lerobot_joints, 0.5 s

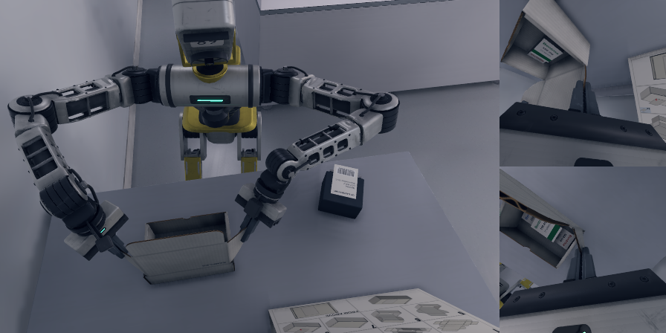R joints 115 39 -104 79 -68 82 -19, 538 -186 190, 14 20 -97, 84 -54 1, 2. L joints 114 49 -107 116 84 -48 32, 489 98 161, 50 -42 -76, 66 75 1, 2. Torso joints 288. Base. Camera 787 101 887, -57 2 -82, 1 100 1
{"right_j1.pos": 114.6, "right_j2.pos": 38.8, "right_j3.pos": -103.9, "right_j4.pos": 79.1, "right_j5.pos": -67.6, "right_j6.pos": 81.7, "right_j7.pos": -18.8, "right_grip.pos": 2, "left_j1.pos": 114.3, "left_j2.pos": 49.3, "left_j3.pos": -107.4, "left_j4.pos": 116.4, "left_j5.pos": 84.3, "left_j6.pos": -48.1, "left_j7.pos": 31.5, "left_grip.pos": 2, "t1.pos": 287.7, "forward.pos": 0.0, "left.pos": 0.0, "turn_left.pos": 0.0}

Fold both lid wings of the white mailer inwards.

{"right_j1.pos": 117.1, "right_j2.pos": 38.9, "right_j3.pos": -106.8, "right_j4.pos": 85.3, "right_j5.pos": -72.5, "right_j6.pos": 76.7, "right_j7.pos": 8.3, "right_grip.pos": 0, "left_j1.pos": 116.1, "left_j2.pos": 37.8, "left_j3.pos": -109.0, "left_j4.pos": 119.1, "left_j5.pos": 65.9, "left_j6.pos": -60.1, "left_j7.pos": 71.5, "left_grip.pos": 0, "t1.pos": 288.6, "forward.pos": 0.0, "left.pos": 0.0, "turn_left.pos": 0.0}
